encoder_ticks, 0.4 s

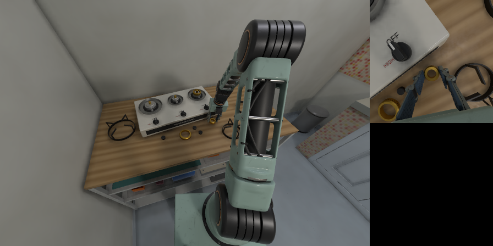R joints 9 36 0 104 2 29 -9, 562 -77 899, 17 0 -98, -4 -100 0, 45. Torso joints 379. Camera -2 132 1513, 66 -2 -75, -3 -100 0
2152,2461,2051,3236,2075,2383,1949,45,379

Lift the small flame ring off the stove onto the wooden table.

2152,2495,2052,3236,2075,2348,1948,62,379
